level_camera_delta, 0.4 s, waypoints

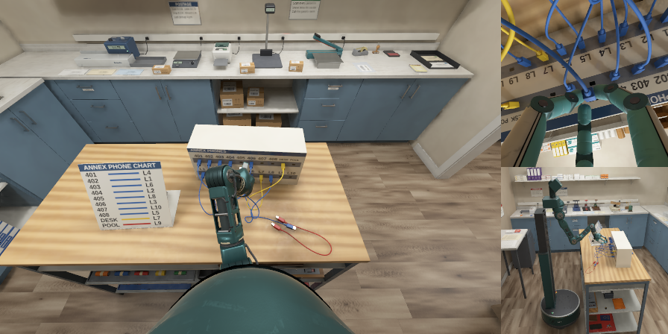R -33 611 479, 2 59 81, -66 -60 45, 14, tips 0 -8 153, 18 11 155, -14 8 152. Base. Head 0 50. Camera 802, 0 77 64, 100 0 0

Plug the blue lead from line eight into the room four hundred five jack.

R498518535488500501486t500507497i487493494m500500500 B500500500
